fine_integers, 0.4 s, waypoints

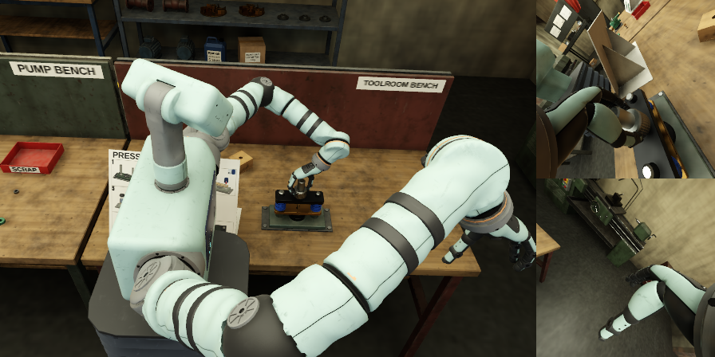R 507 -241 616, 0 0 -100, 100 0 0, 81, tips 13 -10 103, 18 89 104, 3 90 105. L 321 385 154, 0 0 -100, 96 27 0, 38, tips 12 -12 104, 18 -63 105, 3 -62 105. Base. Camera 176 -603 1083, 3 74 -67, 100 0 4
50745,-24135,61556,-22208,-22216,-31,8060,1262,-1035,10330,1784,8898,10428,339,8962,10528,32110,38503,15367,-18920,-25058,47,3767,1221,-1244,10427,1753,-6330,10539,291,-6213,10539,0,0,0

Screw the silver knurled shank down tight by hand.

50717,-24029,61584,-22210,-22199,-6,8060,1258,-1031,10331,1784,8896,10429,337,8960,10529,32147,38564,15428,-22311,-22079,-39,2370,1191,-2474,10240,1735,-5377,10357,311,-5674,10445,0,-29,-4
